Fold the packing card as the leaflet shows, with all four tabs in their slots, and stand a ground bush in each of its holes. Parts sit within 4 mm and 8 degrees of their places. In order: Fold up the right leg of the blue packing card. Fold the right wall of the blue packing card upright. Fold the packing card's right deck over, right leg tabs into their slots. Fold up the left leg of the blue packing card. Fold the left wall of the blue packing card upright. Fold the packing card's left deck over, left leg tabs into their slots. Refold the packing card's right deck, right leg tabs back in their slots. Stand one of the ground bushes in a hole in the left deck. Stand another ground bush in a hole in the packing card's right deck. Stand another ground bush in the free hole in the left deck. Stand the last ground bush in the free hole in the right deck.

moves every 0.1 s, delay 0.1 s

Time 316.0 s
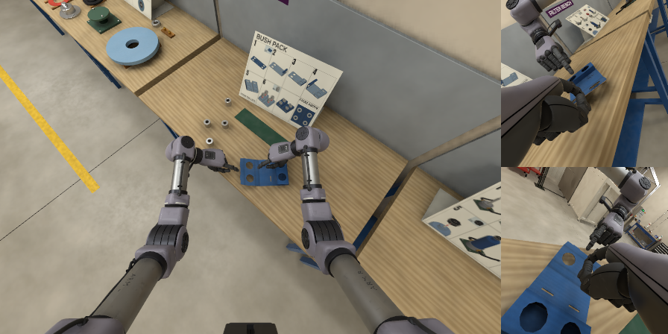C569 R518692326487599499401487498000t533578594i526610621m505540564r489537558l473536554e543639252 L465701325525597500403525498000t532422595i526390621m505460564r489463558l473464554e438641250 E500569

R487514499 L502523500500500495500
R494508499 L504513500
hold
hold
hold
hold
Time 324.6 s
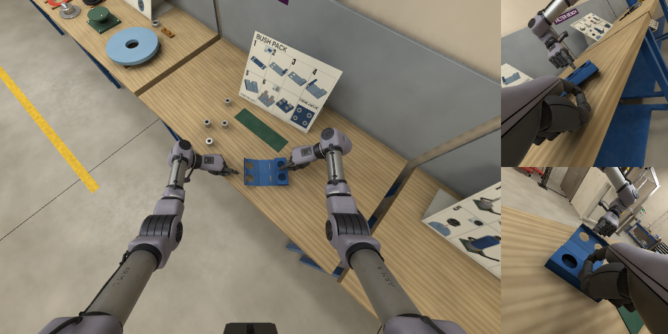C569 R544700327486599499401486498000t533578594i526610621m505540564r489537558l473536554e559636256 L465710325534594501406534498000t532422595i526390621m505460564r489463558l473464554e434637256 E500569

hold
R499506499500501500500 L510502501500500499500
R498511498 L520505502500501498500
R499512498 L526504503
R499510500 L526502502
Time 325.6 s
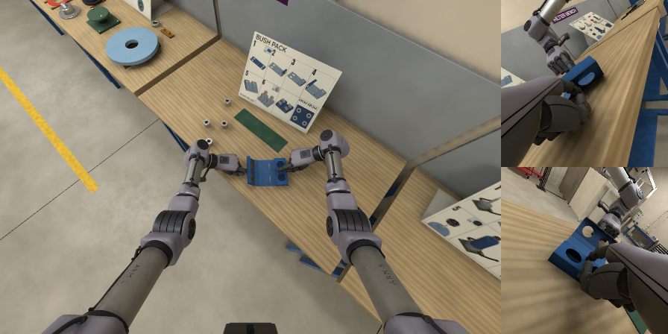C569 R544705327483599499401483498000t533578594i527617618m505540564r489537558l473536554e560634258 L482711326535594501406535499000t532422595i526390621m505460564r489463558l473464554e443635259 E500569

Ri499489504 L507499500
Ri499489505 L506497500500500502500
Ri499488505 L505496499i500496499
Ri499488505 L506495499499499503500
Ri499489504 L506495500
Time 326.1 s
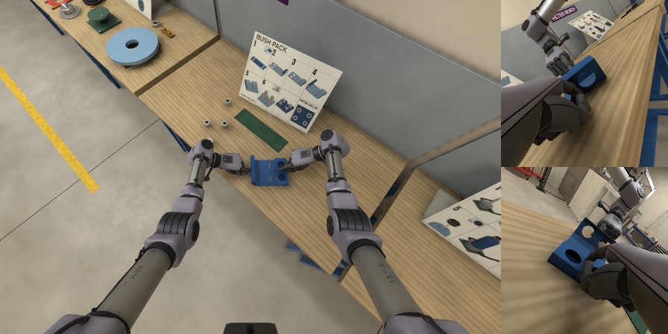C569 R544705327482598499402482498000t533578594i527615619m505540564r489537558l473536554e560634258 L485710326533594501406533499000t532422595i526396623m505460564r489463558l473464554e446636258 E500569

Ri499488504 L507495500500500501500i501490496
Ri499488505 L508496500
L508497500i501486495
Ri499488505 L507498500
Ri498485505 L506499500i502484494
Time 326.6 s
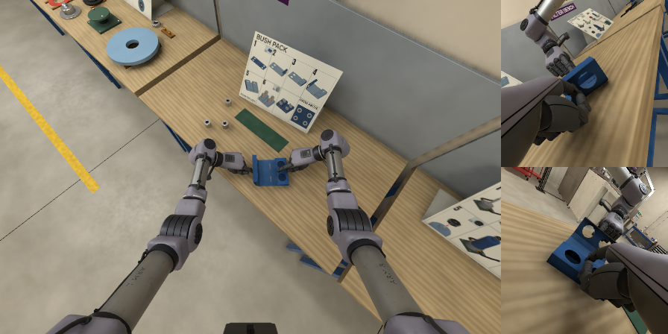C569 R543705327482598499402482498000t533578594i527614620m505540564r489537558l473536554e560634258 L486708326531595500405531499000t532422595i526399624m505460564r489463558l473464554e448637256 E500569

Li502483493
Ri498484505 L499501499
Ri498484505 L494501499i501487494
Ri498483505 L493499499i501489495
L495497499
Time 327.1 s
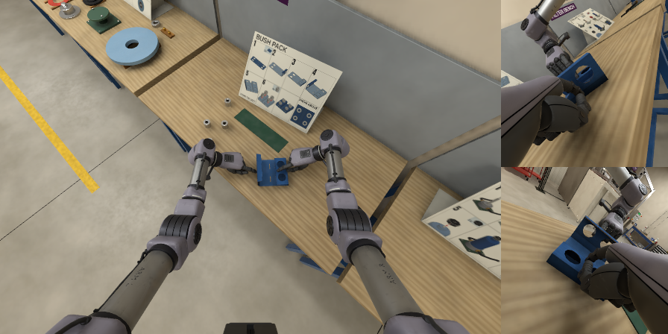C569 R543705327482598499402482498000t533578594i527613620m505540564r489537558l473536554e560634258 L485708326531595500405531499000t532422595i527386619m505460564r489463558l473464554e448637256 E500569

Ri498482506 L500498499i501494497
Ri498482506 L505499499i500496498
Ri498481506 L507499500i500497498
L507499500i500498499
Ri498481505 L506499500i500498499
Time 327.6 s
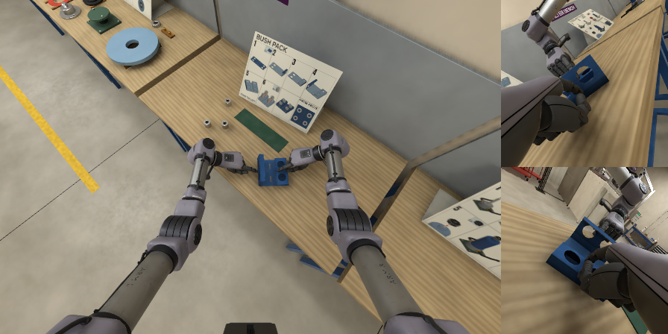C569 R543704327482598499402482498000t533578594i527612621m505540564r489537558l473536554e560634258 L486707326531595500405531499000t532422595i527384619m505460564r489463558l473464554e448637256 E500569

Ri498480505 L506499500i500500501
L506500499i500499499
Ri498480505 L506501499i500499500
Li500499499
Ri498479506 Li500499500
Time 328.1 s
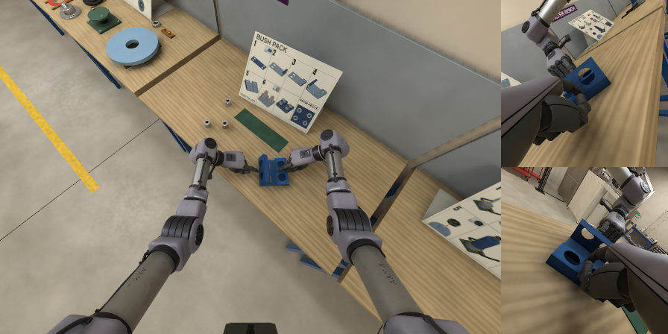C569 R543704327481598499402481498000t533578594i527612621m505540564r489537558l473536554e560634258 L488706326532595500405532499000t532422595i527387620m505460564r489463558l473464554e449637255 E500569

Li500501500
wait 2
R503510498i498478505
R504510497 Li500501501
R505510497
R506510497i498477506
hold
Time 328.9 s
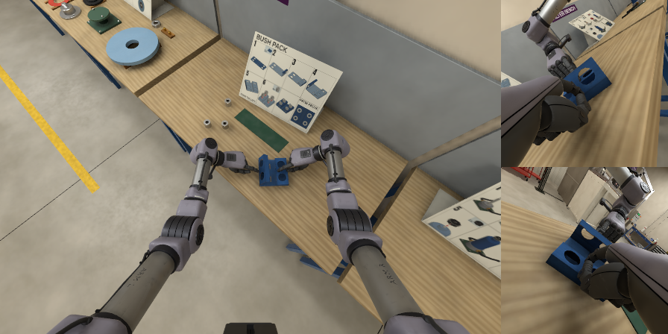C569 R543704327481598499402481498000t533578594i527612620m505540564r489537558l473536554e560634258 L488706326532595501405532499000t532422595i527389621m505460564r489463558l473464554e449637255 E500569

Ri498476506 L501501499i500501500
Ri497475506
Ri497474506
Ri497473506
hold
Ri497473506
Ri497472506
hold
R506510497i497471506
R507510498
R508510498
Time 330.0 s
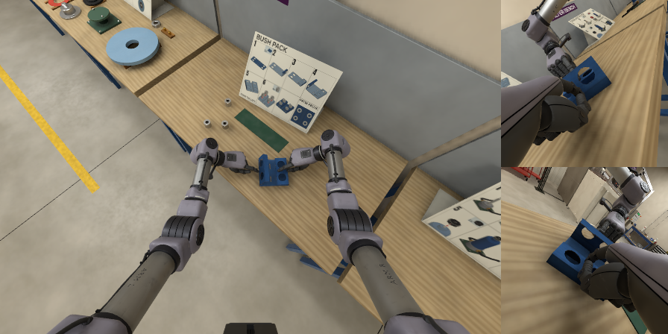C569 R544704327481598499402481498000t533578594i527612620m505540564r489537558l473536554e560634258 L488706326531595500405531499000t532422595i526390621m505460564r489463558l473464554e449637255 E500569

Ri497470506
R508509497i497469506
hold
Ri497469506
R506510497i497468506
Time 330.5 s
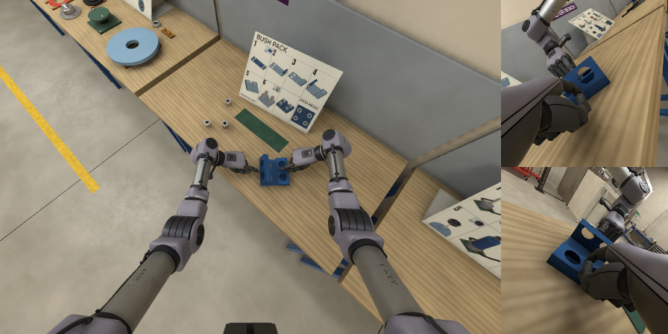C569 R544704327482598499402481498000t533578594i527612620m505540564r489537558l473536554e561634258 L488706326531595500405531499000t532422595i526390621m505460564r489463558l473464554e450637255 E500569

hold
Ri497467506
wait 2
L497500499
Ri497467506 L493499499500500498500
L495497499500500494500
L499494499500500492500
Ri497467506 L503489499500500491500
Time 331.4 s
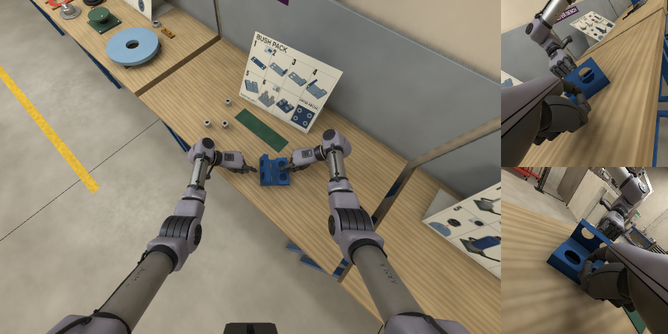C569 R544704327481598499402481498000t533578594i527612621m505540564r489537558l473536554e561634259 L486706326535594501406535499000t532422595i526390621m505460564r489463558l473464554e447637256 E500569

L506486499500500491500
Ri497466506 L514489500500500494500
L521493500
L520498499
L513502499
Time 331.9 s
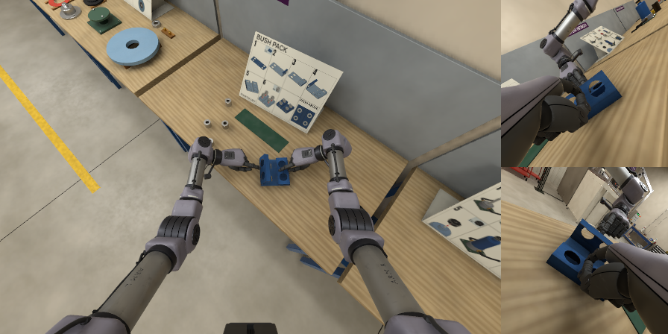C569 R544704327481598499402481498000t533578594i527611621m505540564r489537558l473536554e561634259 L492700327545589501411545499000t532422595i526390621m505460564r489463558l473464554e447637255 E500569

L510504499
Ri497467505 L510505499
L510507499i500499500
L509508499
Ri497467505 L508508498
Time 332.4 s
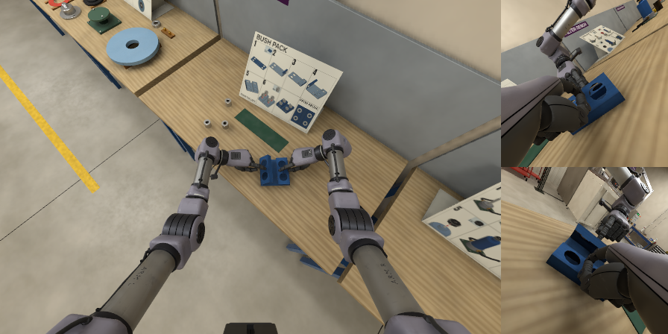C569 R544704327481598499402481498000t533578594i527611621m505540564r489537558l473536554e561634259 L497702327545589501411545499000t532422595i526390621m505460564r489463558l473464554e450636257 E500569

L507509498
L506510499
L505510499
L503510499
L502509498
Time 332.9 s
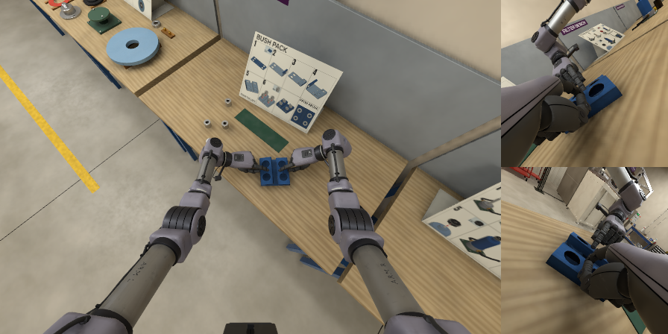C569 R544704327481598499402481498000t533578594i527611621m505540564r489537558l473536554e561634259 L500706327546589501411546499000t532422595i526390621m505460564r489463558l473464554e451632261 E500569

L501505499
Li500501500
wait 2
Li500502501
Li500503501
Ri497468505
hold
L501502498i500503501
L499505499
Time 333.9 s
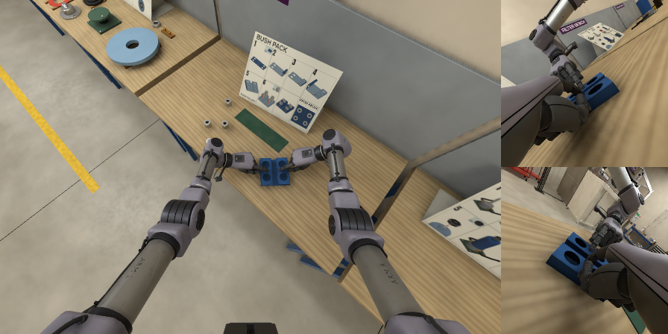C569 R544704327481598499402481498000t533578594i527611621m505540564r489537558l473536554e561634259 L500708327546589501411546499000t532422595i527389621m505460564r489463558l473464554e451629265 E500569

L498507498i500504502
R507511497 L496506498e497488512
R509511496 L497506496i499506503e498493507
R509510496 L498505497i499508503e499497503
R509510496
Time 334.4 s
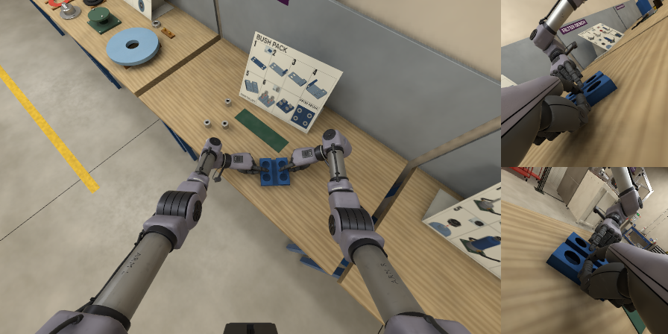C569 R545704327481598499402481498000t533578594i527611621m505540564r489537558l473536554e561634259 L499709327546589501411546499000t532422595i527383619m505460564r489463558l473464554e450625270 E500569

Li499510504
R507510496 Li499511504
Li499512505
Li499513505
Li499514505
Li498516506
Li498517506
L499504497500500502500i498517506
L500504497i498518506
R504506497 L502502498i498519506e502508492
R502502497 L503500498i498520507e504515484
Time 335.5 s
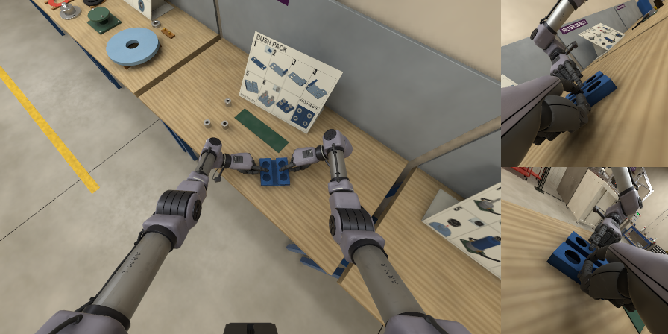C569 R545704327481598499402481498000t533578594i527611621m505540564r489537558l473536554e562634258 L499709327546589500411546499000t532422595i527385619m505460564r489463558l473464554e449624270 E500569

R502499498 L503498498i498520506e504517482
R502497497 L501496498i498520506
R503494497500500497500i498476503 L498492499
R504491498500500499500i498481501 L496487498500500503500
R508488499501499501500i499492500 L493483499500500505500i499511502
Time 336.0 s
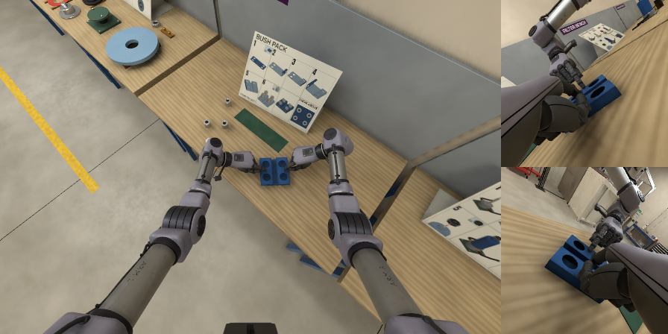C569 R546700327484599499401484499000t533577595i524584626m505540564r489537558l473536554e561636256 L499705327545589501411545499000t532422595i525402625m505460564r489463558l473464554e451632261 E500569

R511486500501500503500i501512499 L490481499500500507500i500501500
R516490501500500503500i502520498 L487483499500500507500i501489498
R516495501499500502500i502519497 L486488499500500507500i501485497
R511497501500500501500i501513498 L490494500i501488497
R503499500500500501500i501511497 Li501493497
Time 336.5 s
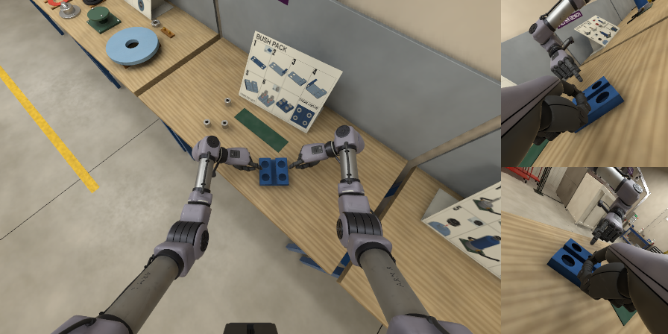C569 R552695327480598499402480498000t533578594i525600624m505540564r489537558l473536554e567635256 L493697326534594501406534499000t532422595i526396624m505460564r489463558l473464554e452639252 E500569

Ri501508497 L500501500499500500500i501495498
L500500501
Ri500502499
Ri500501500 B500498499
B504491494
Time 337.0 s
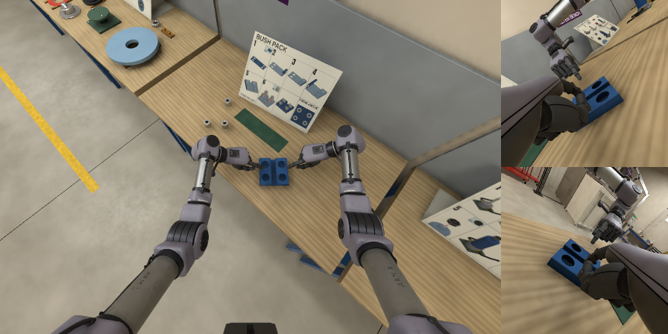C569 R552695327479598500402479498000t533578594i526610621m505540564r489537558l473536554e567634256 L493697326534594500406534498000t532422595i526390622m505460564r489463558l473464554e452639252 E500569

B509477486
R504499502 B515463477
B517457472
B517457472
B513466478
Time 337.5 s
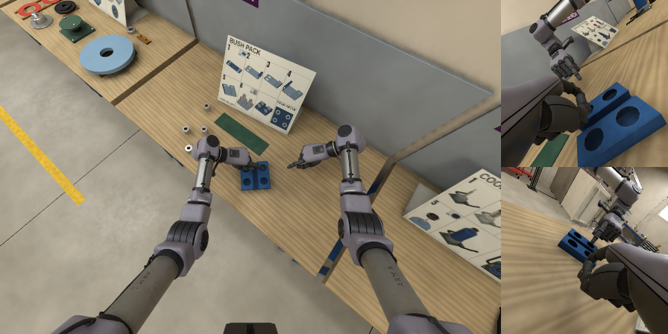C569 R560694328479598500402479498000t533578594i526610621m505540564r489537558l473536554e572633257 L501696327534594500406534498000t532422595i526390622m505460564r489463558l473464554e457638251 E500569

B507482489
hold
hold
hold
hold
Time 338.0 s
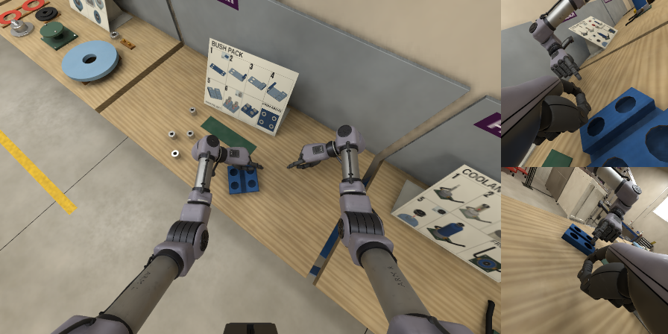C569 R551694329479598499402479496000t533578594i526610621m505540564r489537558l473536554e568633259 L491696327534594501406534496000t532422595i526390622m505460564r489463558l473464554e453637252 E500569

hold
hold
R481501496500496501500 L483497492500496504500
R463501491500492502500 L466495484500492508500
R451503482500493502500 L454498479499494510500
